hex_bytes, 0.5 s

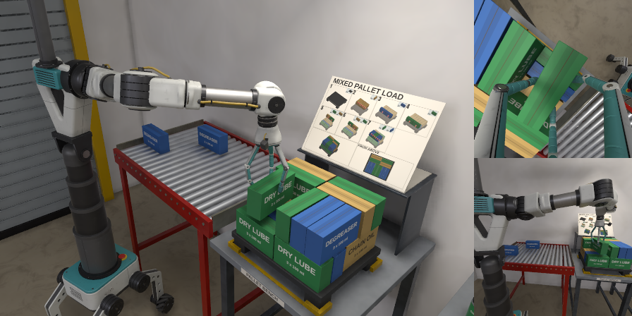R 101 630 1033, 5 100 -6, -75 8 66, 77, tips 0 -41 204, 41 23 199, -41 23 200. Base. Camera 1674, 0 46 89, 100 0 0

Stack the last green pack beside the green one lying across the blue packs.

7B472482180C80A8F2A49800800800800800800800800800800800800
